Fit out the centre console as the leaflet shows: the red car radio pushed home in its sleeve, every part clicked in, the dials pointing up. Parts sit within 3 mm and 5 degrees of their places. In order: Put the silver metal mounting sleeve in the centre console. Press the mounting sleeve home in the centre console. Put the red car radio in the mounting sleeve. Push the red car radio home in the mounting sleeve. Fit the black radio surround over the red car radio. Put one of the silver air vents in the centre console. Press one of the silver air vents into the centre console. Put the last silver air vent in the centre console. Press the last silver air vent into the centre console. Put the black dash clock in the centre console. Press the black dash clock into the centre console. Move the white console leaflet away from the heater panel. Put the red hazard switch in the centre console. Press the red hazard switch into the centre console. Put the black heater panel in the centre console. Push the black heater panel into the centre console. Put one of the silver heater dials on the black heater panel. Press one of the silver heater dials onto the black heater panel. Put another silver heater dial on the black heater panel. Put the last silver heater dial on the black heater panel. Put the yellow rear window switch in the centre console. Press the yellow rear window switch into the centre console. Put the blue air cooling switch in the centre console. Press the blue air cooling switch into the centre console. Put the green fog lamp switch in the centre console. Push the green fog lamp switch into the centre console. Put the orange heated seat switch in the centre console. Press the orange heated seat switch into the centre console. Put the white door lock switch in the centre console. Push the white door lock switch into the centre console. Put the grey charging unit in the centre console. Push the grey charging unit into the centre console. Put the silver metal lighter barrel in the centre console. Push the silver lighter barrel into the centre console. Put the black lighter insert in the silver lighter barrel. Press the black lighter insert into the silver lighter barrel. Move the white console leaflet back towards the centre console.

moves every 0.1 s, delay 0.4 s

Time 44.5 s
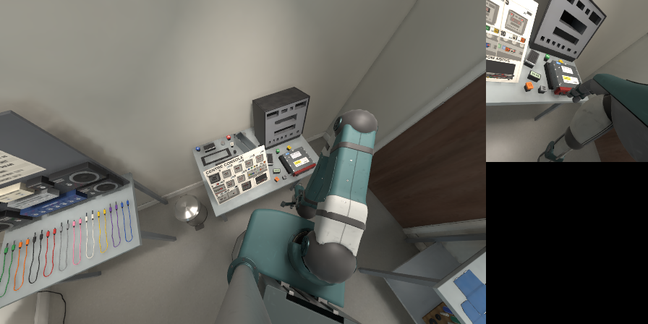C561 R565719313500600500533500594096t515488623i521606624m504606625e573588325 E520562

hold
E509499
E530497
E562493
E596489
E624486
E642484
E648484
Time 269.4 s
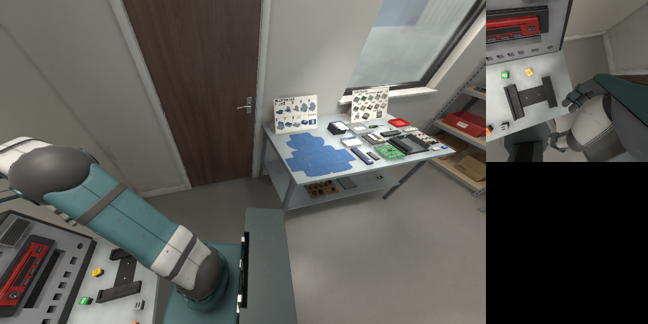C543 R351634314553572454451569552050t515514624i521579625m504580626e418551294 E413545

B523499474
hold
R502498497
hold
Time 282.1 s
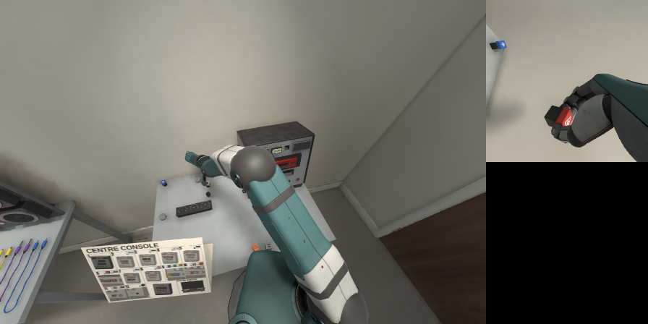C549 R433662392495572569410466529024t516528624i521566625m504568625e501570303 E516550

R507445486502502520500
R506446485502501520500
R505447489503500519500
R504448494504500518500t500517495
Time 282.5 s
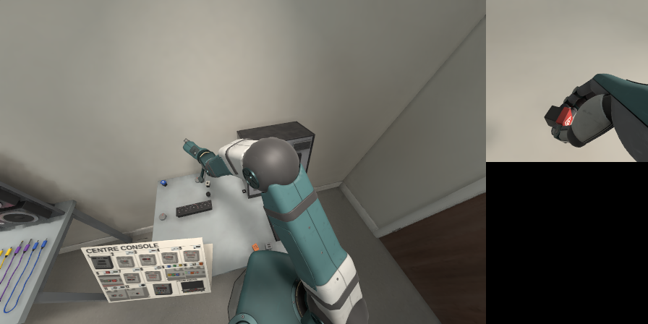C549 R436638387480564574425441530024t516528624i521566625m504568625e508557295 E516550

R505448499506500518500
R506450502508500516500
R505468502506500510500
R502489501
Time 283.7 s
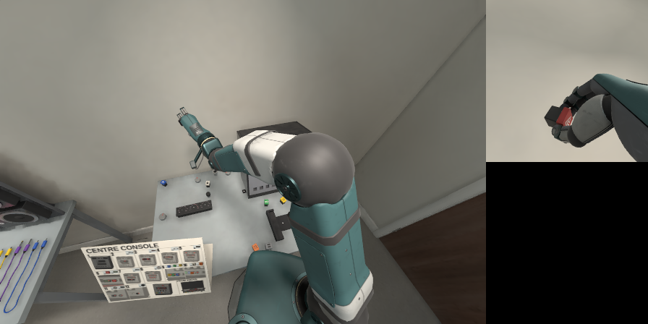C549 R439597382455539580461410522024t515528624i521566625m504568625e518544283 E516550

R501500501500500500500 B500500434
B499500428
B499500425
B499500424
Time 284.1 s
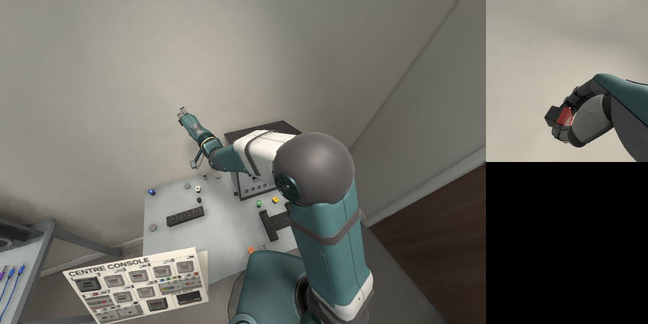C549 R440597382455539580461410522024t515528624i521566625m504568625e517544282 E516550

R501500500 B499500427
R501500500 B499500433
B499500442
B499500454
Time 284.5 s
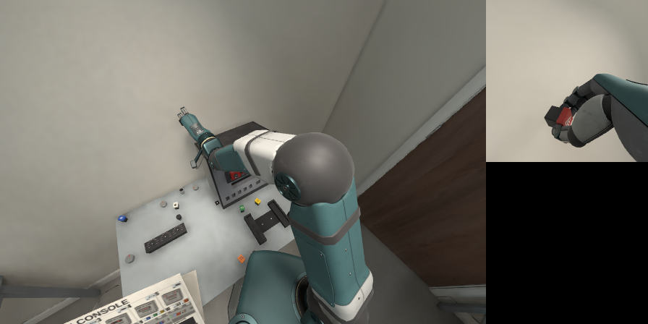C549 R440597382455539580461410522024t515528624i521566625m504568625e517544282 E516550

B499500467
R499500499 B500500480
B498500491
R499500499 B492500493
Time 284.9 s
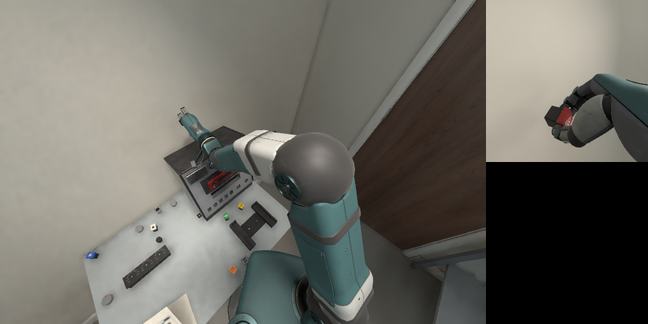C549 R440597382455539580461410522024t515528624i521566625m504568625e517544282 E516550

B482500485
B471500471
R502499499 B461501458
R502499500 B452503448
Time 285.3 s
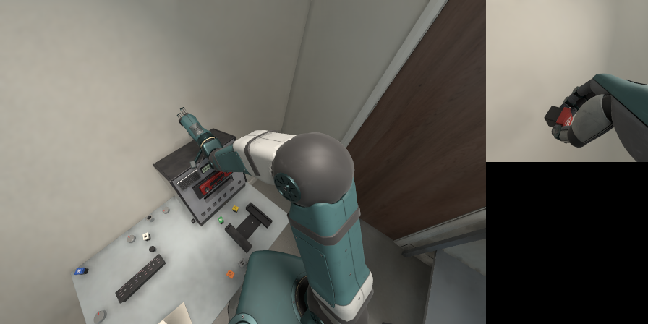C549 R439597382455539580461410522024t515528624i521566625m504568625e518544282 E516550

B445504442
R500499499 B439504439
B434505437
B431505434
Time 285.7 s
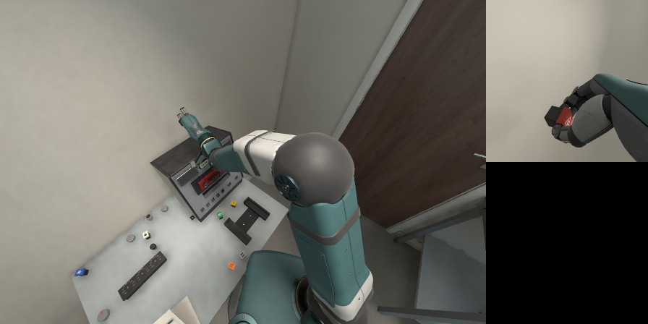C549 R440597382455539580461410522024t515528624i521566625m504568625e518544284 E516550

Rm501492497 B430506434
B431506436
B433505440
B437505446
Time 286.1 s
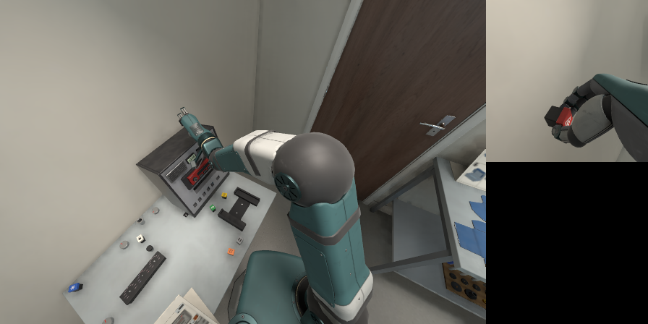C549 R440597382455539580461410522024t515528624i521566625m504568625e518544286 E516550

B443504450
B451504458
B459503466
B468502475
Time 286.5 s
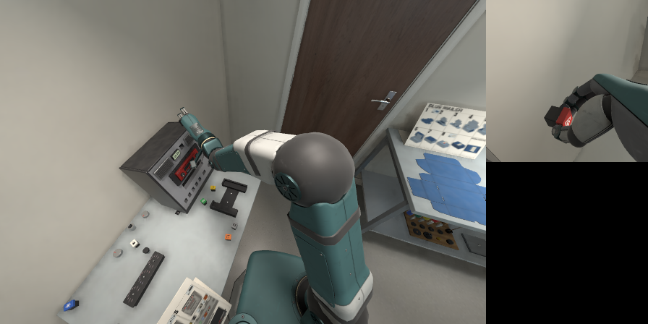C549 R440597382455539580461410522024t515527624i521565625m504568625e518544286 E516550

R499500500 B479502485
B490502493
R500501502
hold
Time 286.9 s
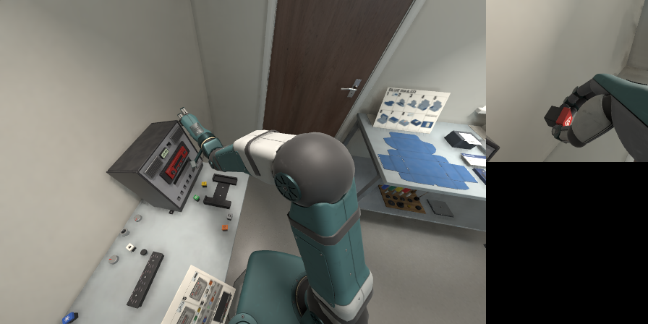C549 R440597382455539580461410522024t515527624i521565625m504568625e518544284 E516550

hold
hold
R488514509500499501500 B500500500
R476529518501498502500
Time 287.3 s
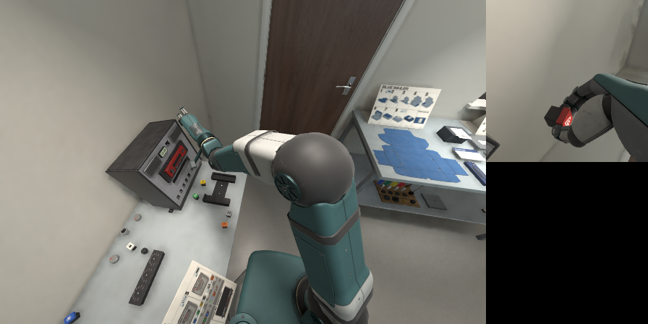C549 R439597382455539580461410522024t515527624i521565625m504568625e518544282 E516550

R471540520501498502500
R473541517501498502500
R477541514501498502500
R477543512500498502500
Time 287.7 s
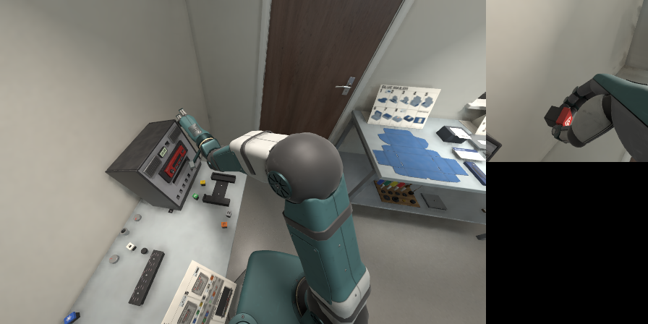C549 R436601385454538580462410521024t515527624i521565625m504568625e516546285 E516550

R476544510500498502500
R477542508501498502500t502517496
R482536505501498502500
R486530504
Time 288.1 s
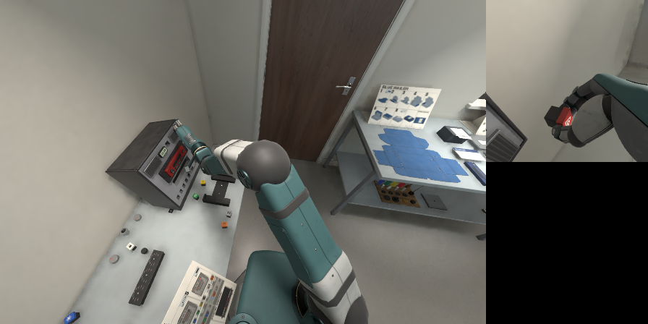C549 R425618392451536579464409519024t515527624i521565625m504568625e505560297 E516550

R488521503
R488513502500499500500
R490507501
R492504500500499500500
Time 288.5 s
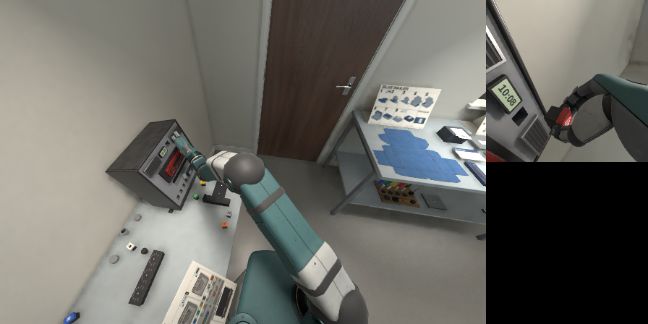C549 R416635395448534578466408518024t515527624i521565625m504568625e497577304 E516550

R494501500
R495501500
hold
hold
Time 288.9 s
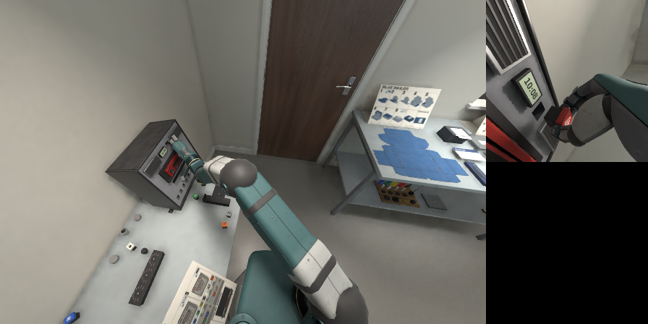C549 R411640396446534577466408517024t515527624i521565625m504568625e493584306 E516550

hold
hold
hold
hold
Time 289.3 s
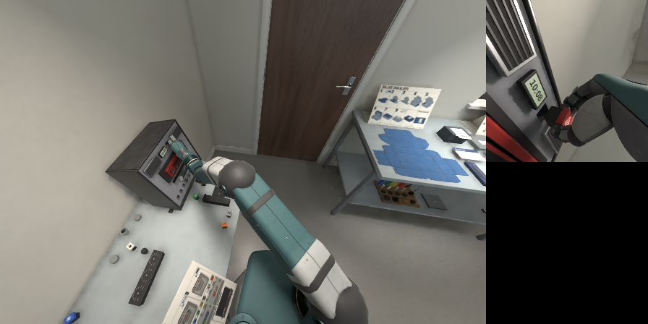C549 R409641396446534577465408517024t515527624i521565625m504568625e492586306 E516550

R501499499
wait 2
R500500500
hold
R500500500501500501500
R499501500501499503500
R498502499501499505500
R498502499501499505500
R499501500501499505500
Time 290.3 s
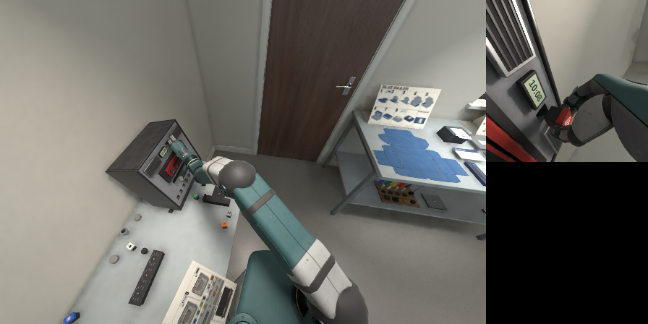C549 R410641396446534577465408517024t515527624i521565625m504568625e493586306 E516550

R499501500501499505500
R499502499500499505500
R498502499501498505500
R498502500501499505500
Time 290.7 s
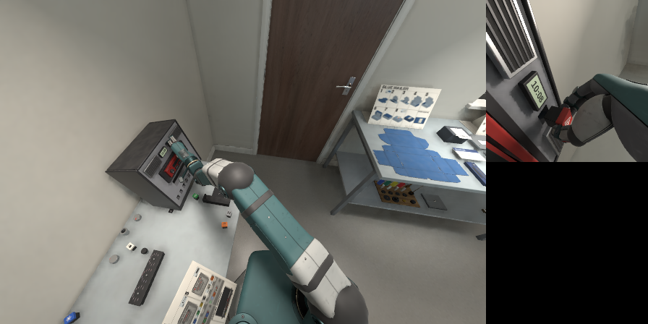C549 R409641395443530577470406515024t515527624i521565625m504568625e492589307 E516550

R498502500501499504500
R498501501500499503500
R497501500
R497501500
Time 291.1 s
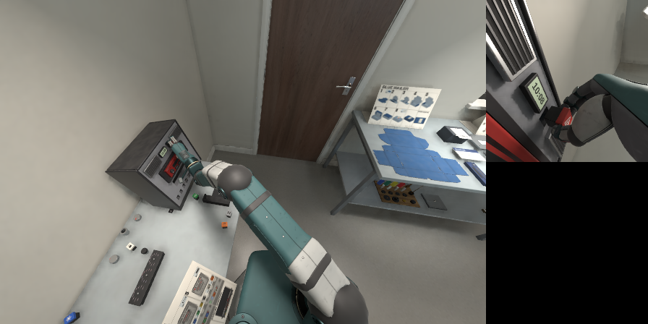C549 R408642395440525576477404514024t515527624i521565625m504568625e491593308 E516550

R497501501
hold
R499501502
hold
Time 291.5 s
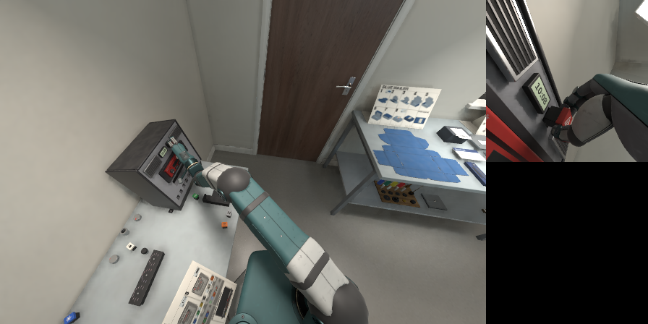C549 R407642395438522575481403513024t515527624i521565625m504568625e490596308 E516550

R500500503
R500501504
R499501504
R499502502
